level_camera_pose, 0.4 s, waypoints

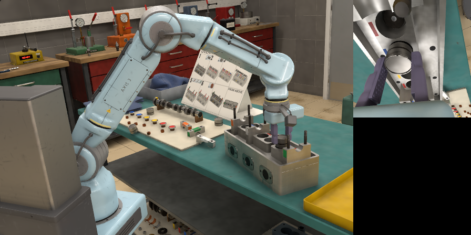R 244 409 958, 0 100 1, -94 0 -35, 34. Base. Camera 535, -3 32 95, 100 9 0
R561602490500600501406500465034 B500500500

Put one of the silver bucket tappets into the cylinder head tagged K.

R561604490500600501406500465000
